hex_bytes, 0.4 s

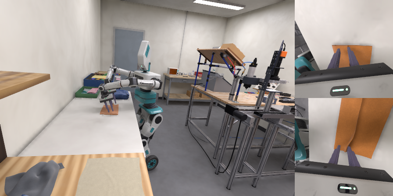R -339 590 1642, 32 95 -4, -94 30 -17, 30. L -319 589 1404, 29 95 16, -94 31 -17, 30. Base. Camera 1455, 3 29 96, 100 -9 0

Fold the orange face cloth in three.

7D39B05F768A8027E9C447BB97D61B68180281DC49800800800
